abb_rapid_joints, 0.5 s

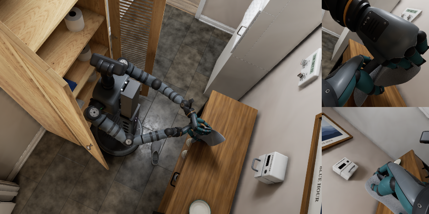R joints -66 9 -144 55 -81 -19 127, -618 -24 1059, -100 0 6, 1 100 9, 8, tips 13 36 124, 22 59 126, 4 59 127, -12 57 122, -27 53 109. L joints -66 10 -119 56 -37 -15 63, -605 -22 932, -98 7 -19, 7 100 0, 68, tips 15 -7 125, 21 -89 126, 4 -90 125, -12 -88 122, -27 -87 110. Torso joints 604. Camera -346 549 2402, 4 -39 -92, -91 -39 13
T_ROB_R: MoveAbsJ [-66.4,9.2,-143.8,55.3,-80.9,-19.3,126.8], vmax, fine, tool0;
T_ROB_R: g_MoveTo 8.2;
T_ROB_R: Set_thumb [13.2,35.6,124.1];
T_ROB_R: Set_index [21.8,58.7,125.8];
T_ROB_R: Set_middle [4.2,59.0,126.6];
T_ROB_R: Set_ring [-12.4,56.7,122.0];
T_ROB_R: Set_little [-27.2,53.3,109.1];
T_ROB_L: MoveAbsJ [-66.1,9.7,-119.2,56.1,-36.5,-15.4,63.3], vmax, fine, tool0;
T_ROB_L: g_MoveTo 67.7;
T_ROB_L: Set_thumb [15.3,-6.5,124.6];
T_ROB_L: Set_index [21.2,-88.5,125.5];
T_ROB_L: Set_middle [4.4,-89.8,125.4];
T_ROB_L: Set_ring [-12.2,-87.9,121.9];
T_ROB_L: Set_little [-27.2,-87.2,109.8];
Set_torso [603.9];

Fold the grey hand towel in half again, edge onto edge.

T_ROB_R: MoveAbsJ [-66.4,9.3,-143.9,55.3,-81.1,-19.4,127.0], vmax, fine, tool0;
T_ROB_R: g_MoveTo 0.0;
T_ROB_R: Set_thumb [16.2,52.9,118.2];
T_ROB_R: Set_index [20.8,48.5,122.5];
T_ROB_R: Set_middle [4.6,51.1,122.7];
T_ROB_R: Set_ring [-12.1,53.8,120.8];
T_ROB_R: Set_little [-27.0,53.1,109.1];
T_ROB_L: MoveAbsJ [-65.9,9.5,-119.5,56.2,-36.0,-15.6,63.1], vmax, fine, tool0;
T_ROB_L: g_MoveTo 57.6;
T_ROB_L: Set_thumb [15.2,-12.0,124.7];
T_ROB_L: Set_index [21.1,-85.1,125.5];
T_ROB_L: Set_middle [4.4,-87.1,125.4];
T_ROB_L: Set_ring [-12.2,-83.5,121.9];
T_ROB_L: Set_little [-27.6,-85.2,108.9];
